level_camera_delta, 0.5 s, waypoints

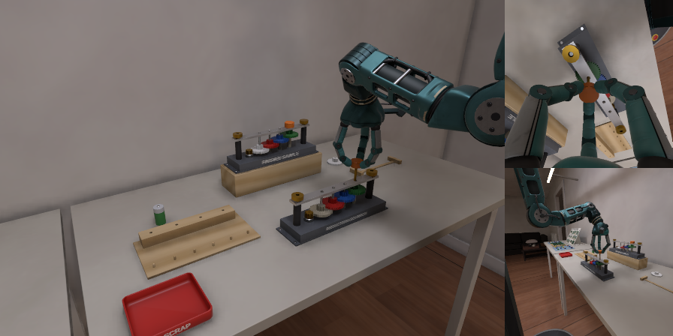R 245 313 743, 0 100 0, -50 0 -87, 21, tips 0 -17 150, 15 9 151, -18 11 151. Base. Camera 1257, -1 40 92, 100 3 0

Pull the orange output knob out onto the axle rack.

R501486500500500500485t500526485i464484474m537481471 B500500500
